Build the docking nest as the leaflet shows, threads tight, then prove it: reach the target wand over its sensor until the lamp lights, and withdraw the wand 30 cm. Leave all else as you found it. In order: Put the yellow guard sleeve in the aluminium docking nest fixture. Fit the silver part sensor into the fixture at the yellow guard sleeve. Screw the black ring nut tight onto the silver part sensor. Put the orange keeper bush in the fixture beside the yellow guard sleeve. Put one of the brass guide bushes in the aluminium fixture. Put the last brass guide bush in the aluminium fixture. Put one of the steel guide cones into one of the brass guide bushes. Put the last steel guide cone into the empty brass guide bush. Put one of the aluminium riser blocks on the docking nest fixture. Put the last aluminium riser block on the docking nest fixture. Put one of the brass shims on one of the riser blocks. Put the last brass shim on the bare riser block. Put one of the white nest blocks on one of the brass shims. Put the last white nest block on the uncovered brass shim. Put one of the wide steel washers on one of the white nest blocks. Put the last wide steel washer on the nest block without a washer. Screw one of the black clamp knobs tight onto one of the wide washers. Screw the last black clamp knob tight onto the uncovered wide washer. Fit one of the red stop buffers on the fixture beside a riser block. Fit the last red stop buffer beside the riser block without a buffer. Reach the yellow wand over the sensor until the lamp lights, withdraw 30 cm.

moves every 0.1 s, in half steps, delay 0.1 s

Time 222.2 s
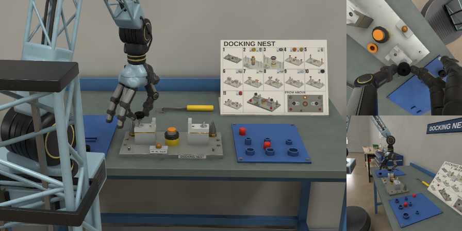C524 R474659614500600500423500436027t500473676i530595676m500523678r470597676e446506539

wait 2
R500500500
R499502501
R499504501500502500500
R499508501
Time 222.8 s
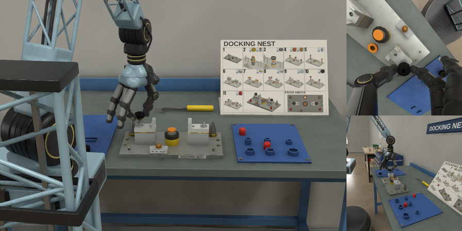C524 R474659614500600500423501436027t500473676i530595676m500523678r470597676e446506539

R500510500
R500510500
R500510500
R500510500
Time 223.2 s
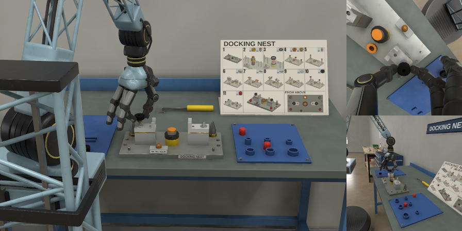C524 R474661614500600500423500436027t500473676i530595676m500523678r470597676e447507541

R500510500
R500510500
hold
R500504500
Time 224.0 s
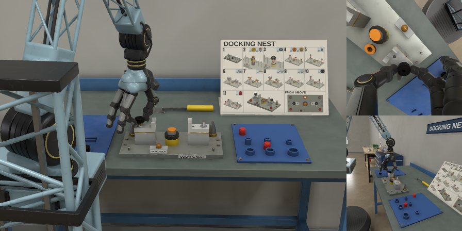C524 R474663614500600500422500437027t500473676i530595676m500523678r470597676e448507542

R500500503500598500500
R500500503500600500500
R500502503500600500500
R500502503500598500500
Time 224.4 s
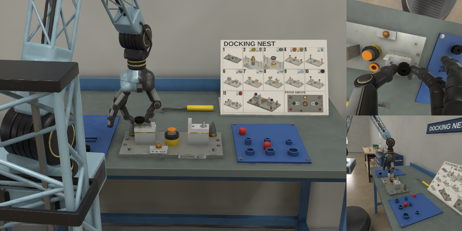C524 R474663614500600500400500500027t500473676i530595676m500523678r470597676e445507544

R501500501499598501500
R501500501499600501500
R501502501499600499500
R501500501499598499500
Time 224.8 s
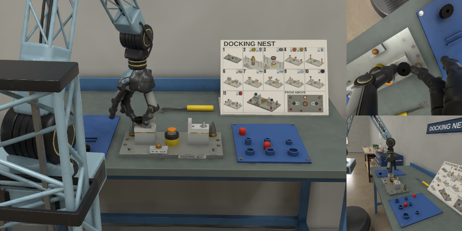C524 R474663614499600500423500564027t500473676i530595676m500523678r470597676e442507546

R501500501500598500500
R501502501500598500500
R500502500500598500500
R500500500500598500500
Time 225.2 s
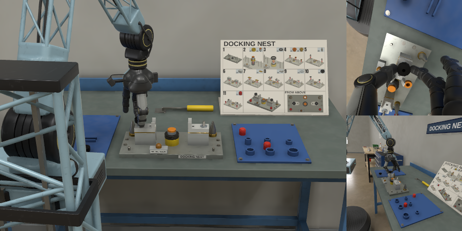C524 R475663614499600500481500598027t500472676i530595676m500523678r470597676e438508548

R500500500500600500500
R500502500500600500500
R500502500499598499500e470504513
R500500500499598499500
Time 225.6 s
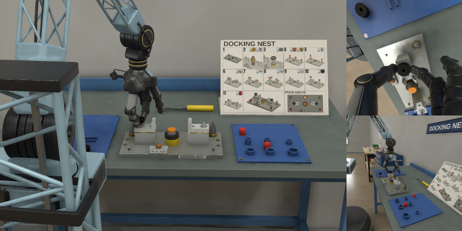C524 R475663614499600500549500587027t500472676i530595676m500523677r470597676e434508550

R500500500500598500500
R501502499500598500500
R499502499500598500500
R499500499499600499500
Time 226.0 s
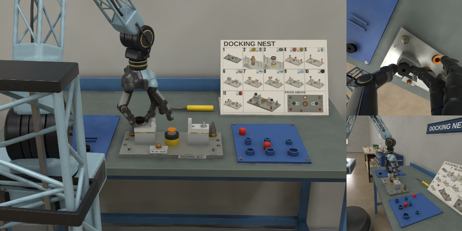C524 R475663614499600500593501536027t500472676i530595676m500523677r470597676e428509552

R499500499500600500500
R499502499500600500500
R499502499500602500500e460508521
R499502499499602499500
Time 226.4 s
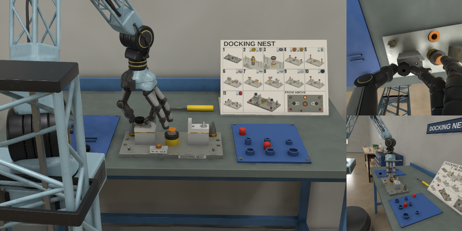C524 R475663614499600501591501459027t500473676i530595676m500523677r470597676e421510556

R497500500499602499500
R497500500500604500500
R497502500500604500500
R499502501500604500500
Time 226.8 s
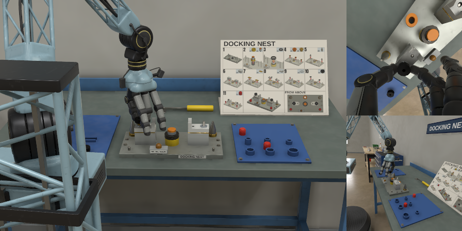C524 R474663614500600501548501413027t500473676i530595676m500523678r470597676e414512559

R499502501499606499500
R499500501499592499500t500508497i500499500m500488496r500499500
R499500501500552500500t500501500i500499500m500498500r500499500
R500498500500518500500t500499500i500501500m500501500r500501500
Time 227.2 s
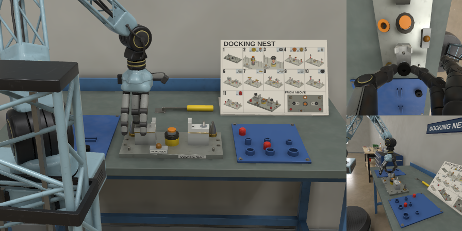C524 R474663614500600500483500401028t500473675i530595676m500524678r470596676e404517564

Ri500501500r500501500
Rt500499500
Rt500499500m500500499
Rt500496500m500503500
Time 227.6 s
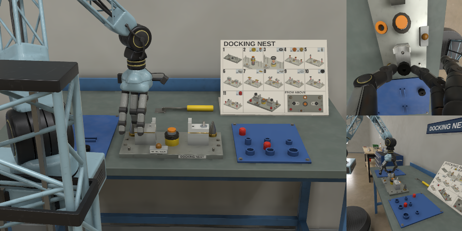C524 R474663614500600500481500402031t500471676i530596676m500526678r470598676e403517565

hold
R500500500500496500500
R501500499500466500500t500499500i500514492m500502500r500513492
R501498499500426500500i500519489m500502500r500520487
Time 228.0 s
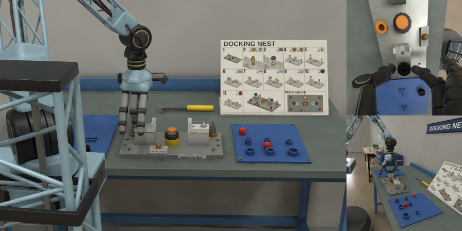C524 R474663614500600500483500401037t500468676i530596676m500528678r470598676e403517565

R503498500500400500500i500520488r500520487
R503498500500394500500i500517488r500515489
R501500501500394500500i500511491r500509493
R500498500500396500500i500507494r500506495
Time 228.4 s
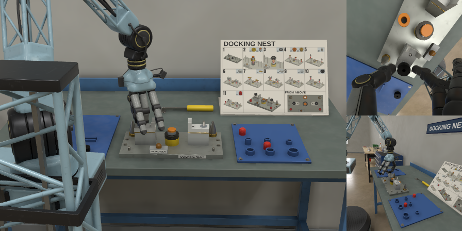C524 R475663614501600500549500413039t500468676i530619662m500530678r470619661e412513560

R500500500500396500500i500504497
R500500500500398500500r500502498
R500500500499398501500
R500498500499400501500
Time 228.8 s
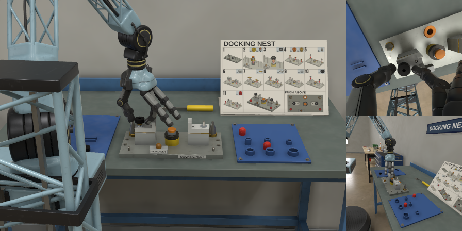C524 R475663614501600500597499477038t500468676i530625657m500529678r470624657e422510554

R500500500500400500500
R500500500500402500500
R500500500500402500500
R501500501499404501500
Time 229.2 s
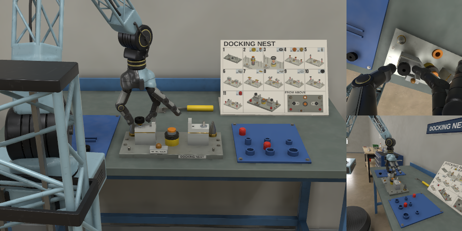C524 R475663614501600500593499537038t500468676i530625657m500529678r470624657e427509552

R500500500499402501500e521498492
R500498500500402500500
R499498501501402501500
R500500500501402501500
